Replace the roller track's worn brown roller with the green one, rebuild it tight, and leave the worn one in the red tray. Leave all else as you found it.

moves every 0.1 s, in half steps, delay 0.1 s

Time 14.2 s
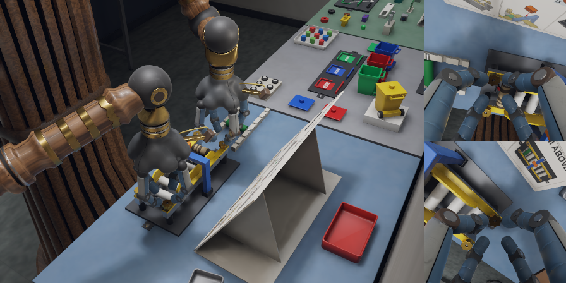C539 R469678426500600500446500416036t500472678i528500678m500528678r472500678e378625378 L504678479500600500543500410037t500528679i528500679m500472679r472500679e492643577

R498498502500502500500
R498498502
hold
hold
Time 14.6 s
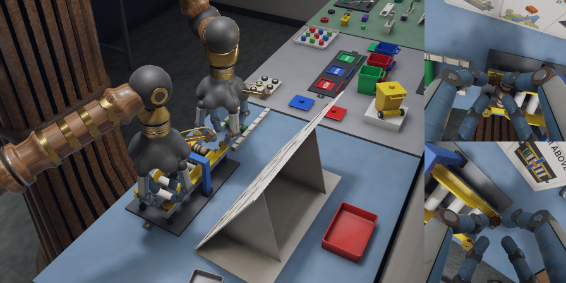C539 R469678426500600500446500416036t500472678i528500678m500528678r472500678e378625379 L504678480500600500543500410037t500528679i528500679m500472679r472500679e492643577

R500502502500502500500 L498502502
R500516502500508500500 L499518504500504500500e522488513
R501532504500516500500t500502500i498500500m500498500r502500500 L501534504500508500500t500498500i497500500m500503500r503500500e544474524
R501538504500518500500t500504500i496500500m500496500r504500500 L503538504500510500500t500495500i495500500m500505500r505500500e550468523
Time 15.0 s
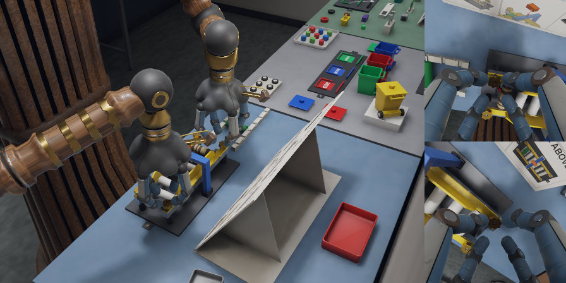C539 R469682426500600500440500420036t500472678i528500679m500528679r472500679e377627381 L504682480500600500540500408036t500528679i528500679m500472679r472500679e497640580

R500534502500516500500 L501532504500508500500i494500500m500505500r505500500e545470518
R498520502500510498500t500504500i496500500m500496500r504500500 L498518502498504500500t500495500i494500500m500505500r505500500e528482510
Rt500504500i496500500m500496500r504500500 Lt500495500i494500500m500505500r505500500
Rt500504500i496500500m500496500r504500500 Lt500495500i494500500m500505500r505500500
